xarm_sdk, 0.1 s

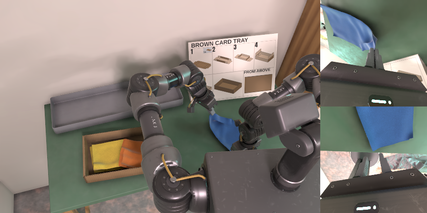R 360 -53 50, 0 0 -100, 46 -89 0, 32. L 578 41 77, -5 -43 -90, 80 52 -29, 2. Base. Camera -242 295 1203, 61 -2 -79, -6 -100 -2
right.set_servo_cartesian([359.6, -52.9, 49.9, 179.8, 0.0, 27.5])
right.set_gripper_position(245)
left.set_servo_cartesian([578.4, 40.5, 77.1, -162.1, 18.3, 128.8])
left.set_gripper_position(14)
base.move(0.0, 0.0, 0.0)

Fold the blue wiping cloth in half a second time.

right.set_servo_cartesian([367.3, -44.5, 45.7, 179.8, 0.0, 30.0])
right.set_gripper_position(199)
left.set_servo_cartesian([578.5, 40.6, 77.1, -162.0, 18.3, 128.9])
left.set_gripper_position(2)
